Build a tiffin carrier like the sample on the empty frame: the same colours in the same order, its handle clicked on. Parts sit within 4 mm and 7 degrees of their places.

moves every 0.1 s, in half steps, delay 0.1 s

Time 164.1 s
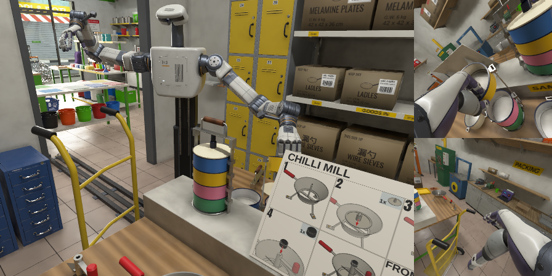C520 R345514580531591472474480406096t515488623i521606624m504606625r487607622l472604602e326521685 L567604462494595471519530594000t515464624i520450625m505453624r488451621l472443609e567579578

L498586500
L496584501
L493582504t504478492i499511495
L491588506
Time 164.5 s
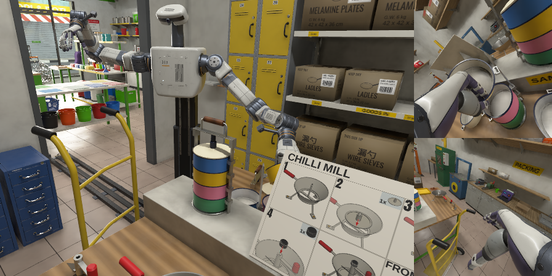C520 R344514581531591472474480406096t515488623i521606624m504606625r487607622l472604602e326521685 L568614461496594466519534592000t513464624i521450625m504450625r487449621l475445608e564582579

L491596506
L491600504
L492592502
Lt501479491m500502499
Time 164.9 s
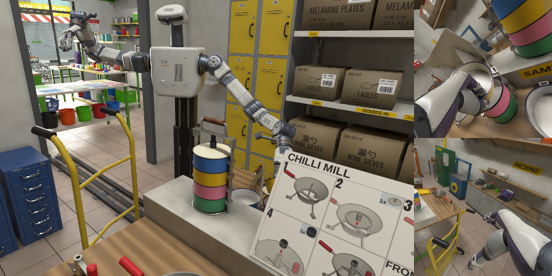C520 R345514581531591472474480406096t515488623i521606624m504606625r487607622l472604602e326521685 L567627463495595470520530593000t516463624i520449625m505452624r488451621l473445609e561585579

hold
hold
Lt500481492
L501500496
